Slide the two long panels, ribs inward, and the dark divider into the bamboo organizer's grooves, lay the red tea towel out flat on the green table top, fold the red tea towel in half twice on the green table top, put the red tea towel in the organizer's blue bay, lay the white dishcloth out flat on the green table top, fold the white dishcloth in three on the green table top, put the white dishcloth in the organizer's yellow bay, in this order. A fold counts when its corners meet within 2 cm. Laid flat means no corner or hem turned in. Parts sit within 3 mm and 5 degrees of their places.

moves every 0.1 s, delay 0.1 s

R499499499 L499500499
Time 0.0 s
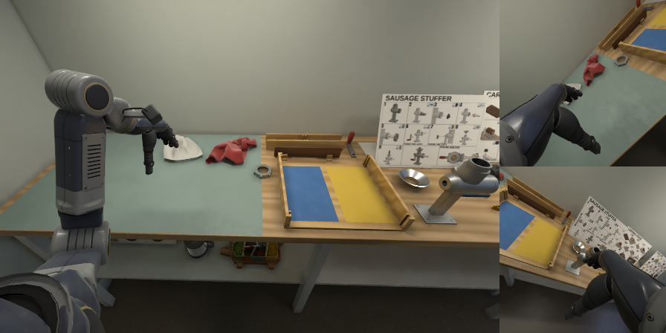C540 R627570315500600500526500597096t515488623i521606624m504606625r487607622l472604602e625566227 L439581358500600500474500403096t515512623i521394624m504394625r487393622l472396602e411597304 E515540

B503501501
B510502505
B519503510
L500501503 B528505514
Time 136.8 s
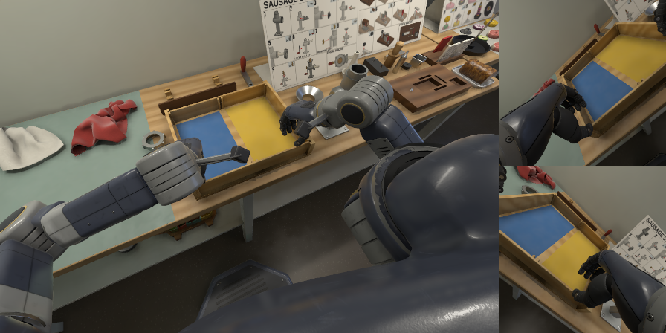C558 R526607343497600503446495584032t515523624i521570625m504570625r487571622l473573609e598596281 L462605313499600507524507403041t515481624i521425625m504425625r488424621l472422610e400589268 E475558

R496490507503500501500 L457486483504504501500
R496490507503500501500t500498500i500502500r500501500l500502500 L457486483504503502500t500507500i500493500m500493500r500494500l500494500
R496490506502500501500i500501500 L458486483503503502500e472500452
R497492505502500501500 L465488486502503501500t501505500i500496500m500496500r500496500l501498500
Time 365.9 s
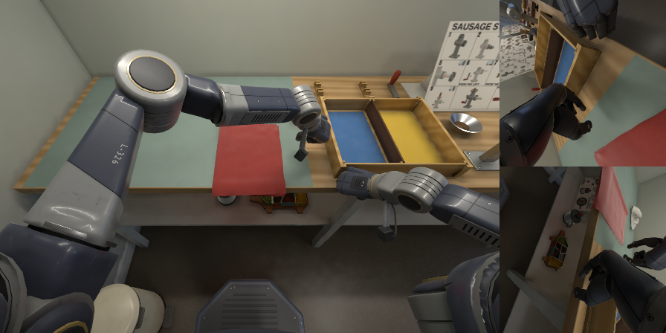C555 R573637325541585533417519552008t515528624i518559624m507544574r490540566l479539559e624561243 L542623364479584550403476501012t515472624i515434625m507456574r490460566l478461559e460545316 E500555

R501497517509513503500i497507501e500501508
R499497519510512504500i496513503e499502510
R495496520511510506500i495520505e499502510
R492493521511508507500i494528507e499501510
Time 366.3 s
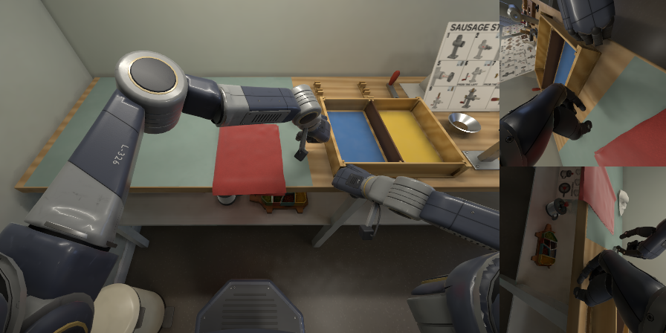C555 R570638329539585536426505567000t515528624i519541616m507544574r490540566l479539559e623561247 L542623365479584550403476500012t515472624i515434625m507456574r490460566l478461559e460545316 E500555

R488491521511507509500i492537509e499501510
R484495516508506511500i490543509e499501512
R481498510507503512500i498508500e499502509
R477496507507501513500t503516498i500500499r500500501e499503508
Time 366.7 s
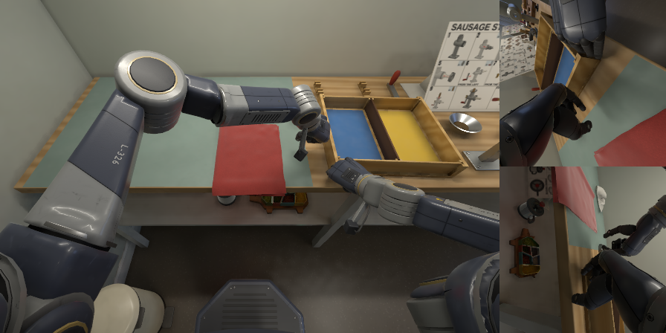C555 R564634333530585543432488572034t511510625i513576626m507544574r490540566l479539559e623560250 L541623364479584550403476501012t515472624i515434625m507456574r490460566l478461559e460545315 E500555

R475496504506500514500t505523498i500496500e498505507
R474497501505499514500t506522497i501493500e499506504
R474495496504498514500t503508498i501493499e498504504
R475494493503498514500t500498500i501494499e499502505
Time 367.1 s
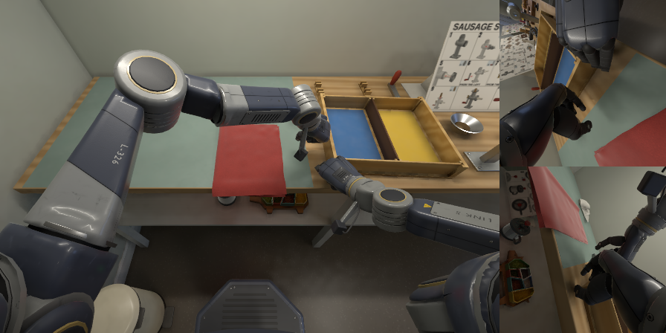C555 R551632333510586550436467569006t517535623i515568625m507544574r490540566l479539559e623561252 L542624364479584550403476501012t515472624i515434625m507456574r490460566l478461559e460545314 E500555

R476494492502497513500t499494501e499501505
R476495492501496512500t498494502e499501506
R476496491500496512500t499496501e499501506
R477497490499496512500e499501506
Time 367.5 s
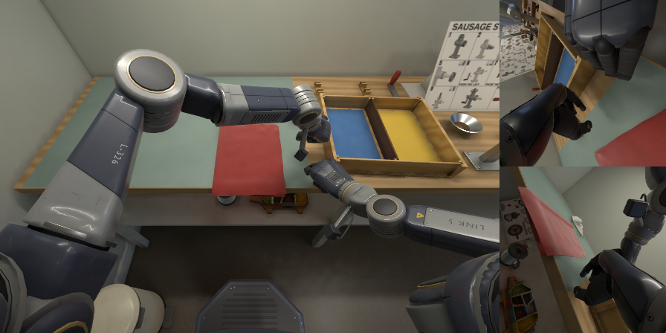C555 R540631330491586551440455565012t515528624i515566625m507544574r490540566l479539559e622562255 L542624364479584550403476501012t515472624i515434625m507456574r490460566l478461559e460545315 E500555

R479496489498496510500e499501504
R481497488498496509500e499501504
R482497488498496509500e499502504
R484498489497496508500e499501504
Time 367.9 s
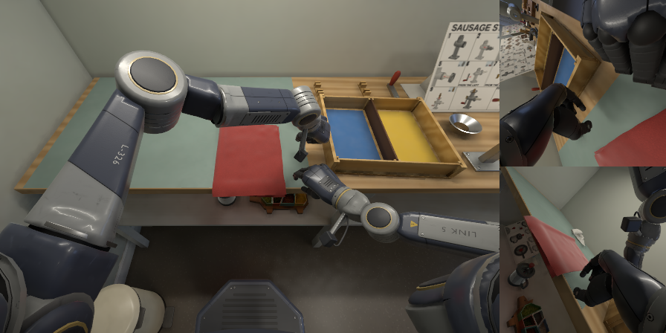C555 R533630326477585548442449564013t515527624i515566625m507544574r490540566l479539559e622562257 L542624364479584550403476501012t515472624i515434625m507456574r490460566l478461559e460545315 E500555

R486498490497496507500e499500504
R488498490498496505500e499500503
R490499491498497504500e500501502
R492499492498498504500e500500502
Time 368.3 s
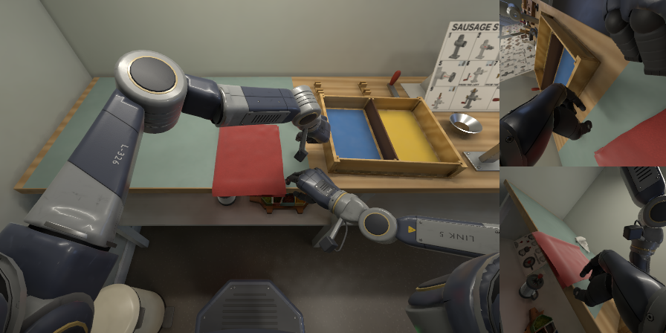C555 R527629322468584543443446563013t515527624i515566625m507544574r490540566l479539559e622562258 L542624364479584550403476501012t515472624i515434625m507456574r490460566l478461559e460545315 E500555

R493499494498498503500
R495499496499498502500
R497499497e500501500
R498499498
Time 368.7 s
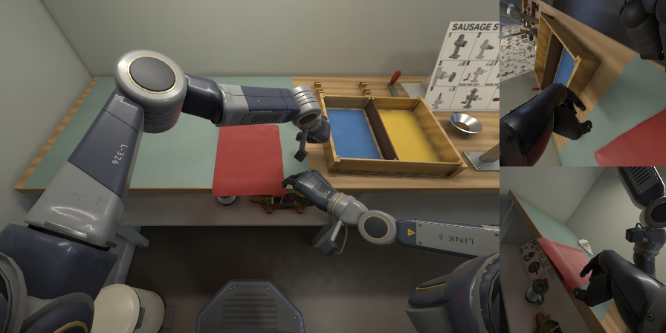C555 R525629320464584541444446562013t515527624i515566625m507544574r490540566l479539559e622562258 L542624364479584550403476501012t515472624i515434625m507456574r490460566l478461559e460545315 E500555

hold
hold
L495497498499499498500t500501500
L490494496497497496500t500502500i499498500
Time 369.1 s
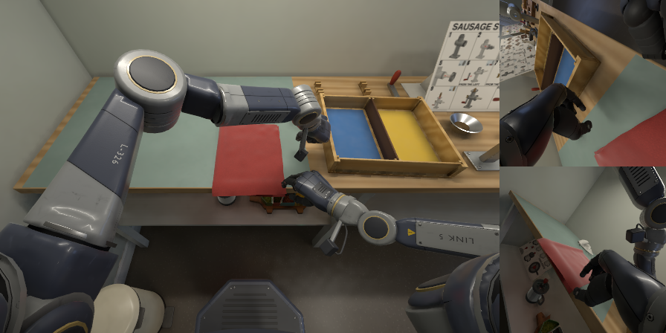C555 R525629320464584540444446562013t515527624i515566625m507544574r490540566l479539559e621562259 L541623364480585549403477500012t515472624i515434625m507456574r490460566l478461559e459544315 E500555

L482490495495495493500e477491503
Rt500499500i500501500 L475487494493493491500t500503500i500497500
L471486494492491489500
Ri500501500 L470487494491491488500t500503500i500497500
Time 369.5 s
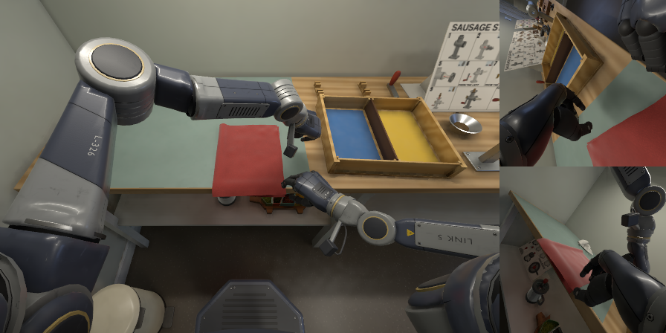C555 R525630320464584541444446562013t515527624i515567625m507544574r490540566l479539559e621562259 L532619361487591539401489491017t515475624i515432625m507456574r490460566l478461559e445541316 E500555

Rt500499500 L471487493491491488500e460496497
Rt500499500i500501500 L472487492491491489500t501502500i500497500
L472487492491491489500
Rt500499500i500501500 L472486492491491489500t500502500i500498500
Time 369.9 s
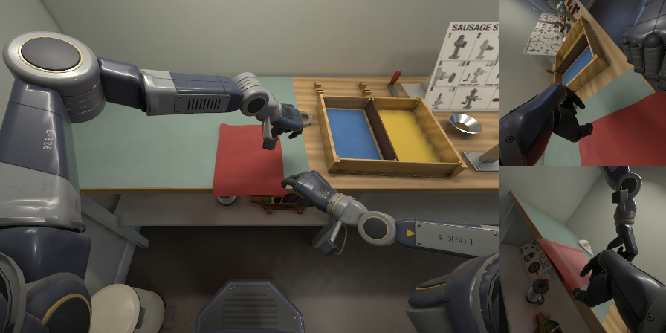C555 R525630320464584541444446562015t515526624i515568625m507544574r490540566l479539559e622562259 L520614358499597525403505478020t515478624i515428625m507456574r490460566l478461559e427539313 E500555

L471486492490491489500e462504488
Rt500498500i500501500 L471487492491491488500t500503500i500498500
L471489491492491488500
Rt501496500i500504500 L470493488493491489500t500503500i500497500e463507482
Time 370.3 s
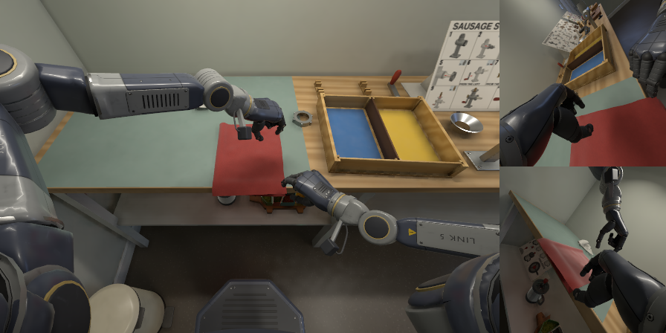C555 R525629320464584541444446562017t515524624i515569625m507544574r490540566l479539559e622561259 L508607354514598513409518463024t515480624i515426625m507456574r490460566l478461559e409540307 E500555

R498500499500501500500 L469501483498490490500
Rt500498500 L469507479503489492500t500502500
Rt500499500 L481506484e489481486
L495501493500499499500e490511495
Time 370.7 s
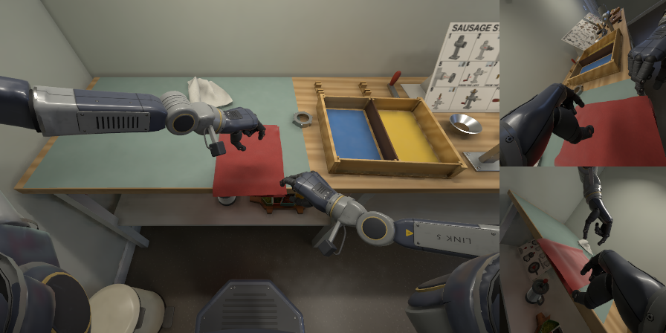C555 R525629320464584541444446563021t515521624i515572625m507544574r490540566l479539559e622562260 L497609348524596516417529452027t515482624i515424625m507456574r490460566l478461559e399533299 E500555

Le488528498
Le489531498
L499500499e489533497
R499499499t500497500i500503500 L497500497501499500500t500502500i500498500e490533495
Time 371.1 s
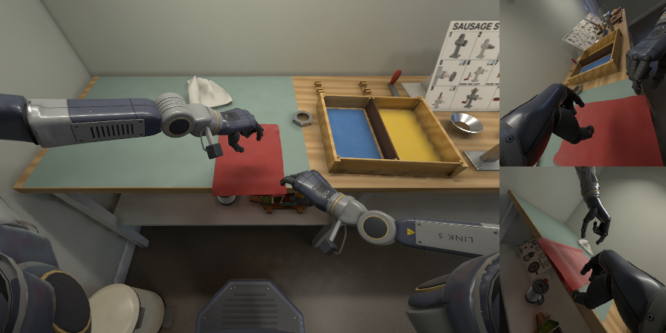C555 R525629320464584541444446563022t515521624i515572625m507544574r490540566l479539559e622562259 L497609347524596515417528452027t515482624i515424625m507456574r490460566l478461559e394546297 E500555

R499500499500501501500 L486506489503495497500e481529484
R499499500t500497500i500503500 L474512479504490494500t500503500i500497500
R498499500501501500500t500496500i500504500 L468513472505489492500
R498500499501501500500i500503500 L466514470506488492500t500503500i500497500
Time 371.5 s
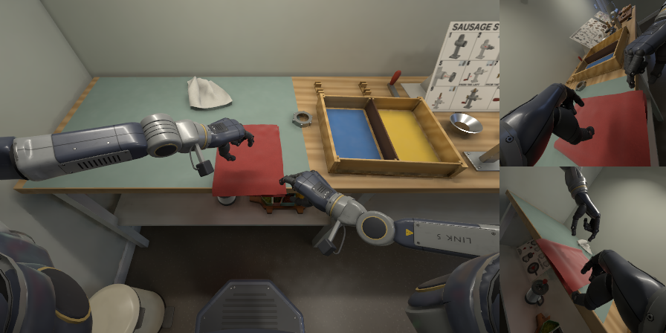C555 R524629320464583542445445563027t515518624i515576625m507544574r490540566l479539559e621563260 L487613340529593524426537444031t515485624i515421625m507456574r490460566l478461559e382564283 E500555

R498501500t500495500i500505500 L467514472506488493500t500503500i500497500
R498501501500502501500t500497500i500503500 L471514473506488493500t500503500i500497500
R497501502501504501500t500496500i500504500 L479517477506489494500
R495502503502505501500 L487520482505490495500t500503500i500498500
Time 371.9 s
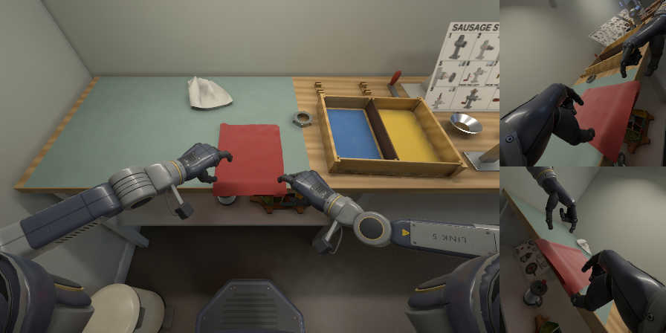C555 R524630321464583543448444565034t515513624i515581625m507544574r490540566l479539559e621565261 L475620330534586538443551436036t515488624i515418625m507456574r490460566l478461559e379590248 E500555

R494504504502506501500t500497500i500503500 L493523485504491497500i500498500
R494505504501506501500t500497500 L498524487504492497500i500498500
R494506503501505501500 L500522491504493498500
R496509502501504500500e494514507 L501519495503495499500
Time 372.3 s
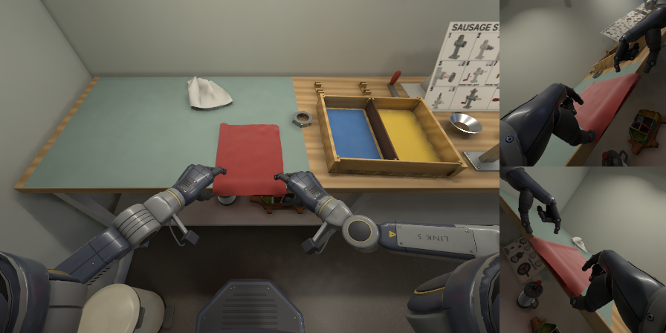C555 R521632324467581548455442568039t515510624i515584625m507544574r490540566l479539559e618572265 L473631325532581549455559433039t515490624i515416625m507456574r490460566l478461559e392604226 E500555

R497511502 L501517498501498499500e508506492
R497512501 L501515499
R498509500 L501511499
R499505500 L501506499
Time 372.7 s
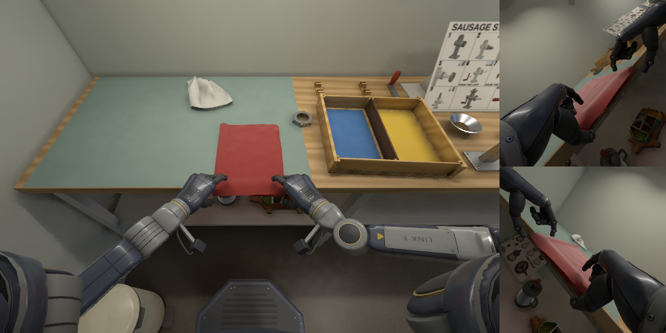C555 R520637324468581549456442568039t515509624i515584625m507544574r490540566l479539559e617576266 L474636324532581550456559433039t515490624i515416625m507456574r490460566l478461559e395607223 E500555

R500502500 L501502499
hold
hold
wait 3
R501499499
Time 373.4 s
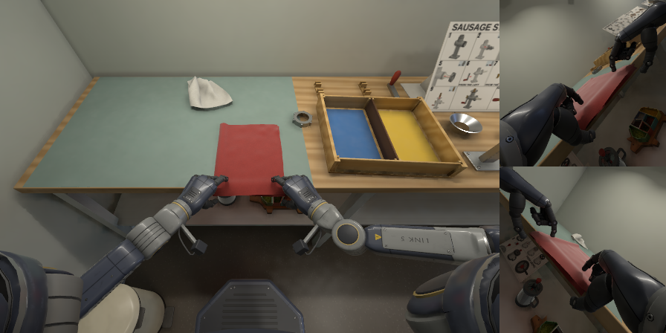C555 R520637325468581549456442568039t515509624i515584625m507544574r490540566l479539559e616577266 L474637325532581549456559432039t515490624i515416625m507456574r490460566l478461559e395607223 E500555

hold
hold
hold
R499499501 L500500501
R498499503 L501499503
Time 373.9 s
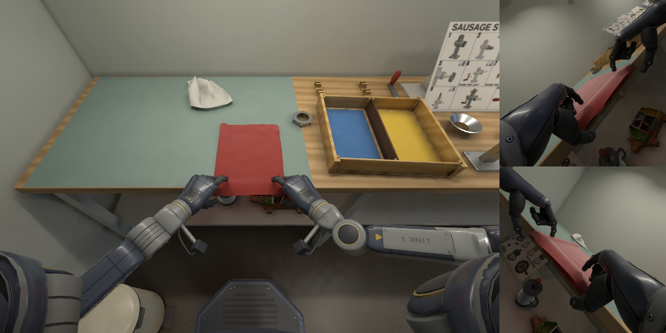C555 R520637325468581549456442568039t515509624i515584625m507544574r490540566l479539559e617577266 L474637325532581550456559432039t515490624i515416625m507456574r490460566l478461559e395607224 E500555

R497499506 L502499506
R496498508 L504499507
R496498509 L504498508
R497498508 L503497508
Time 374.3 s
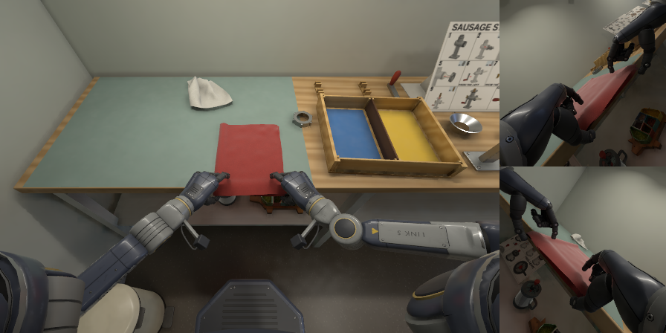C555 R518637329468581549456442568039t515509624i515584625m507544574r490540566l479539559e615577269 L476636329532581549456559432040t515490624i515416625m507456574r490460566l478461559e396609227 E500555

R497495506 L502495505
R498493503 L501493503
R499492500 L500491502
R500491499t500501500i500499500 L500491500t500499500i500501500
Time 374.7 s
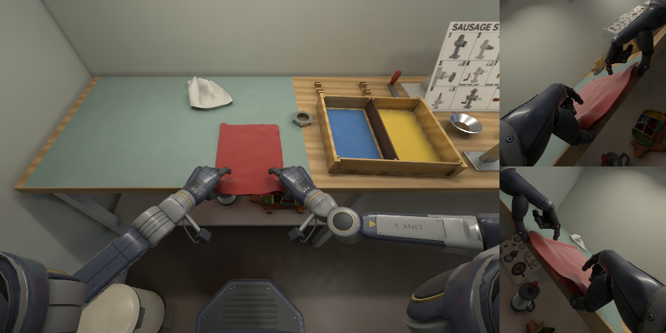C555 R518634330468581549456442568039t515509624i515584625m507544574r490540566l479539559e615576271 L476634330532581549456559432040t515490624i515416625m507456574r490460566l478461559e395609230 E500555

R500491498t500506500i500494500r500500499 L499492499t500494500i500506500
R501492498t500504500i500497500r500500499e501493502 L499493498t500496500i500504500e494495504
R501495499t500508500i500493500 L499494498t500495500i500505500
R500497499t501500500i500501500r500500501 L499496499t501500500i500499500
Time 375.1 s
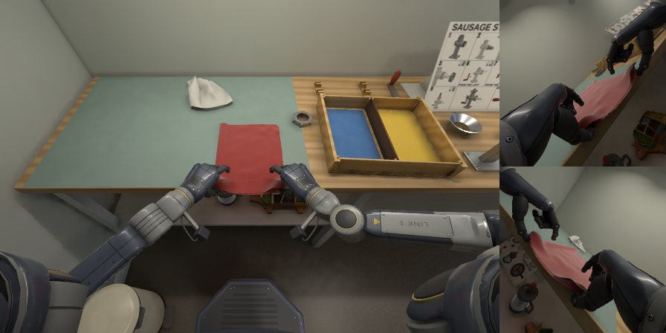C555 R518631330468581549456442568032t515514624i515579625m507544574r490540566l479539559e616573271 L476631330532581549456559432033t515486624i515421625m507456574r490460566l478461559e393607232 E500555

R500498499t500499500i500501500 Lt500501500i500499500
hold
hold
hold
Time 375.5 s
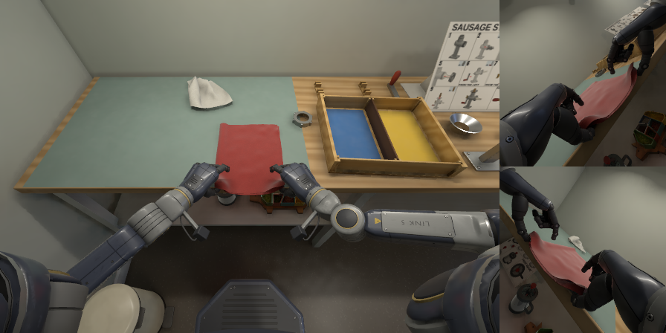C555 R518631330468581549456442568033t515513624i515580625m507544574r490540567l479539559e616573271 L476631330532581549456559432034t515487624i515420625m507456574r490460566l478461559e393607232 E500555

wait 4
R500500498i500501500 L501500498
R500501497t500498500i500502500 L501501497t500501500i500498500
R500502494501500501500 L500502494
R499503492t500497500i500503500 L500503492501500499500t500503500i500497500
R499504492 L500504492
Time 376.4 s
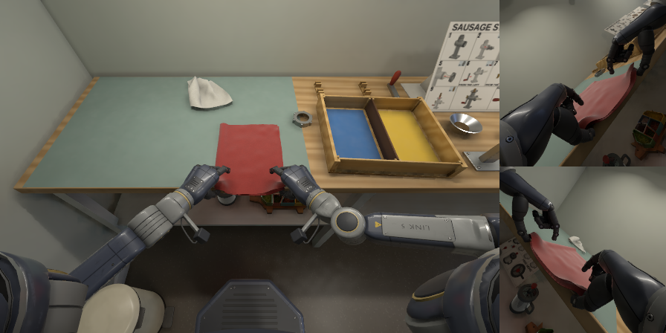C555 R518632328467580549456441568037t515511624i515583625m507544574r490540567l479539559e616575269 L476632328533580550456560433037t515489624i515417625m507456574r490460566l478461559e394608229 E500555

R499505492501500500500t500496500i500504500 L500505492t500504500i500497500
R500507494 L500506493t500504500i500497500
R501508496t500496500i500503500e499505498 L500508494i500497500
R500508497t500496500i500504500 L500509496t500504500i500496500
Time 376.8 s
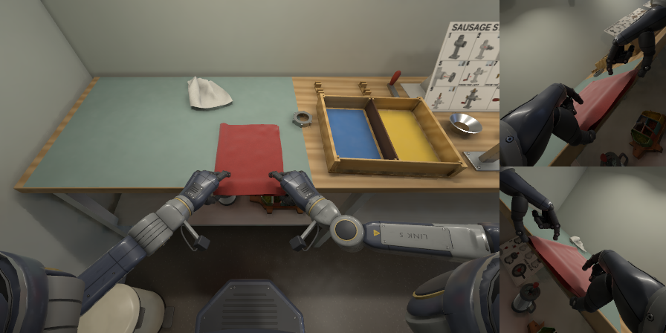C555 R518635326467580550456440567042t515508624i515586625m507544574r490540567l479539559e616577267 L476635326533580550456560433042t515493624i515414625m507456574r490460566l478461559e396608225 E500555

R499508499t500496500 L501508499i500496500
R499508501t500495500i500505500 L501508502t500505500i500495500
R498507503 L501507503
R498504503t500496500i500503500 L501505503t500504500i500497500
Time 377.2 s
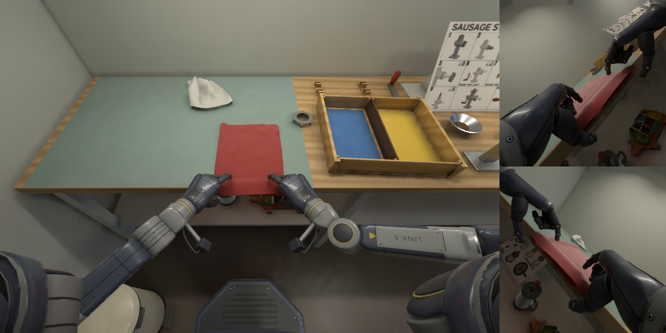C555 R517639327467580550456440567050t515502624i515591625m507544574r490540567l479539559e615580267 L477638326533580550456560433050t515497624i515409625m507456574r490460566l478461559e397609225 E500555

R499502502t500498500i500502500 L501503502i500498500
L500501501501500500500
hold
hold
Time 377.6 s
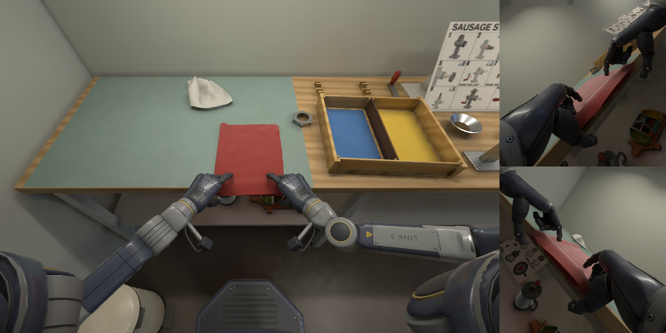C555 R517639327467580550456440567053t515501624i515593625m507544574r490540567l479539559e614581268 L477639327533580551456560433053t515499624i515407625m507456574r490460566l478461559e398610226 E500555

hold
R500499501 L500499501
R499499502 L500499502
R499500505 L501499504
R498500507 L501499506
